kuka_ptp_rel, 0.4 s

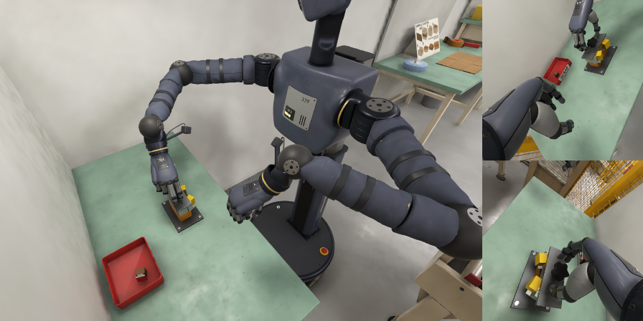R joints 89 39 -97 89 110 -50 -36, 563 -95 119, 0 0 -100, 23 97 0, 55, tips 15 12 124, 24 81 125, 6 82 125, -10 40 66, -21 39 60. L joints 83 62 -76 128 71 -68 36, 466 166 202, 0 1 -100, -84 54 0, 22, tips 15 -21 124, 16 -73 125, 7 -43 74, -10 -40 66, -22 -39 59. Torso joints 725. Base. Camera 688 466 737, -43 -60 -68, -81 59 -1

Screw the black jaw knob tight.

R: PTP_REL {A1 -4.88, A2 -12.76, A3 9.32, A4 -22.81, A5 8.94, A6 -31.03, A7 -44.49}
R: GRIP(54.7)
L: PTP_REL {A1 -1.37, A2 -0.28, A3 1.41, A4 0.09, A5 -0.45, A6 -0.65, A7 -0.03}
L: GRIP(22.2)
SET_torso({t1 1.1})
